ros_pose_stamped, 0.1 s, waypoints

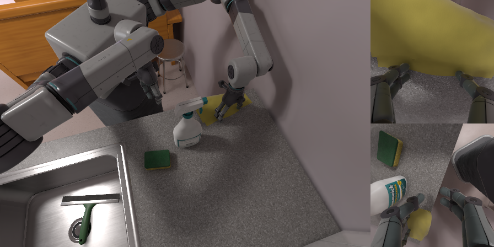R 365 -116 1041, 19 -8 -98, -88 43 -20, 30, tips 0 -24 145, 12 23 147, -12 23 147. L 633 28 927, 6 -5 -100, 48 87 -1, 91, tips 0 55 146, 12 -53 146, -12 -53 147. Camera 664 -423 1602, -23 41 -88, 88 47 -1
right_pose: {position: {x: 0.3648, y: -0.1162, z: 1.0412}, orientation: {x: -0.528, y: 0.843, z: -0.085, w: 0.057}}
right_gripper: {position: 0.0300}
right_thumb: {thumb_x: 0.0000, thumb_y: -0.0240, thumb_z: 0.1455}
right_index: {index_x: 0.0115, index_y: 0.0231, index_z: 0.1469}
right_middle: {middle_x: -0.0115, middle_y: 0.0230, middle_z: 0.1467}
left_pose: {position: {x: 0.6326, y: 0.0275, z: 0.9272}, orientation: {x: 0.250, y: 0.967, z: -0.017, w: 0.037}}
left_gripper: {position: 0.0908}
left_thumb: {thumb_x: 0.0000, thumb_y: 0.0551, thumb_z: 0.1458}
left_index: {index_x: 0.0115, index_y: -0.0526, index_z: 0.1464}
left_middle: {middle_x: -0.0115, middle_y: -0.0530, middle_z: 0.1467}

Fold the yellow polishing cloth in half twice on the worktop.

right_pose: {position: {x: 0.3652, y: -0.1167, z: 1.0413}, orientation: {x: -0.528, y: 0.843, z: -0.086, w: 0.057}}
right_gripper: {position: 0.0310}
right_thumb: {thumb_x: 0.0000, thumb_y: -0.0247, thumb_z: 0.1454}
right_index: {index_x: 0.0115, index_y: 0.0236, index_z: 0.1469}
right_middle: {middle_x: -0.0115, middle_y: 0.0235, middle_z: 0.1467}
left_pose: {position: {x: 0.6080, y: 0.0391, z: 0.9228}, orientation: {x: 0.283, y: 0.958, z: -0.019, w: 0.030}}
left_gripper: {position: 0.0892}
left_thumb: {thumb_x: 0.0000, thumb_y: 0.0534, thumb_z: 0.1455}
left_index: {index_x: 0.0115, index_y: -0.0530, index_z: 0.1468}
left_middle: {middle_x: -0.0115, middle_y: -0.0531, middle_z: 0.1468}
